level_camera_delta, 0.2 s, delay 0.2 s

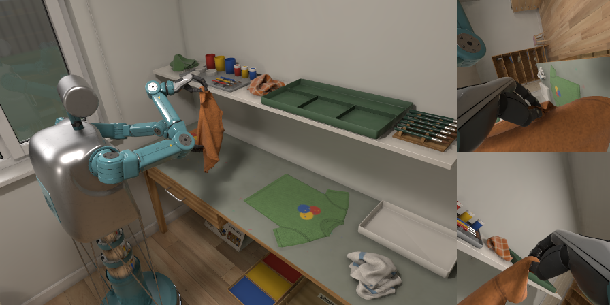R -160 492 1362, 77 62 17, 60 -79 13, 0, tips 13 46 121, 22 57 125, 3 57 124. L -216 796 1352, 81 53 26, -35 8 93, 0, tips 16 -44 123, 22 -56 126, 2 -49 123. Base. Camera 1875, -5 52 85, 100 9 0

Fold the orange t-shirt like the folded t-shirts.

R491501488500498500500t508530482i498474487m502488494 L477490513498497502500t504465479i497529485m502507496 B500500500
